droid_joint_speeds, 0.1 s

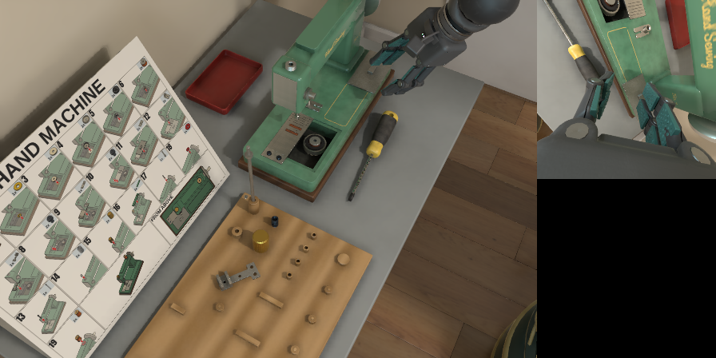R joints 147 8 14 121 84 19 55, 736 -162 116, 49 -5 -87, 55 -76 35, 50. Torso joints 530. Base. Camera 727 606 840, 17 -54 -82, -96 -30 -1

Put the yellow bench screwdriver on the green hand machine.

[-0.15, 0.32, 0.33, -0.13, 0.68, 0.47, -1.31, 0.56, -0.003, 0.000, 0.000, 0.00]
